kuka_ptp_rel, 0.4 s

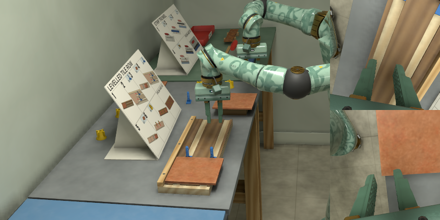R joints 118 59 -94 131 -115 111 -40, 400 -230 135, 0 0 -100, 97 -26 0, 26. L joints 100 11 -77 62 125 -124 -12, 618 77 112, 0 0 -100, 97 -26 0, 26. Torso joints 229. Base. Camera 908 1608 799, -8 -92 -38, -99 12 -10

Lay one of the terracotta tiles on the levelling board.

R: PTP_REL {A1 -0.02, A2 -0.28, A3 -0.01, A4 -0.17, A5 -0.01, A6 0.03, A7 0.09}
L: PTP_REL {A1 -0.08, A2 0.06, A3 0.08, A4 -0.13, A5 -0.08, A6 0.05, A7 -0.23}
SET_base({forward -42.4, left -81.2, turn_left 3.42})
